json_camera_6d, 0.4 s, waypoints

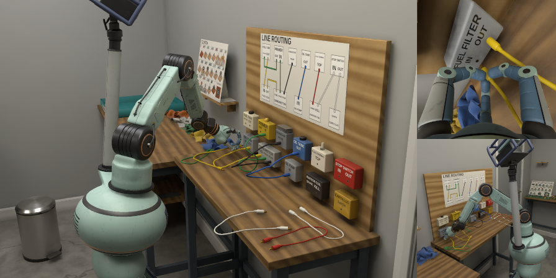R 146 33 2150, 75 49 45, -56 83 2, 8, tips 0 -10 130, 13 5 132, -12 5 132. Base. Camera 714, -2 -96 -29
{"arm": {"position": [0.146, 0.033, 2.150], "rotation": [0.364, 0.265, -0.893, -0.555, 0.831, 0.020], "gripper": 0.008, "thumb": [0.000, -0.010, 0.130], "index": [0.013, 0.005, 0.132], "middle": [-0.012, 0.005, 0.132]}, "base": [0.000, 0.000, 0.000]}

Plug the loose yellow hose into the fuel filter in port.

{"arm": {"position": [0.146, 0.033, 2.150], "rotation": [0.365, 0.265, -0.893, -0.554, 0.832, 0.021], "gripper": 0.000, "thumb": [0.000, -0.005, 0.127], "index": [-0.001, 0.000, 0.124], "middle": [0.000, 0.000, 0.124]}, "base": [0.000, 0.000, 0.000]}
